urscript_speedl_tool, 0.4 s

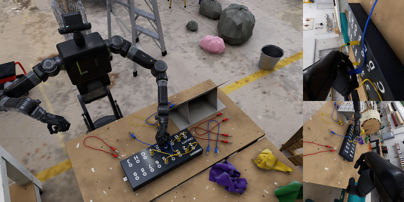R -514 1031 640, 10 91 -41, 97 0 23, 17, tips 17 25 106, 17 69 107, 6 43 74, -10 40 66, -21 39 60. L 66 1263 680, 54 60 -59, 73 3 69, 3, tips 16 -34 106, 18 -58 108, 6 -45 63, -10 -43 56, -22 -42 51. Base. Camera 1365, -2 77 64, 100 3 0

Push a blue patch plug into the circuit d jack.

speedl(in_tool([0.002, -0.002, -0.002, 0.00, 0.00, 0.00]), a=5) # right
rq_move(210) # right
set_thumb([0.000, 0.000, 0.000]) # right
set_index([0.000, 0.000, 0.000]) # right
set_middle([0.000, 0.000, 0.000]) # right
set_ring([0.000, 0.000, 0.000]) # right
set_little([0.000, 0.000, 0.000]) # right
speedl(in_tool([0.059, 0.006, 0.026, -0.05, 0.21, 0.05]), a=5) # left
rq_move(255) # left
set_thumb([0.000, -0.005, -0.004]) # left
set_index([0.000, 0.000, 0.003]) # left
set_middle([0.000, 0.000, 0.000]) # left
set_ring([0.000, 0.000, 0.000]) # left
set_little([0.000, 0.000, 0.000]) # left
set_base([0.000, 0.000, 0.000])
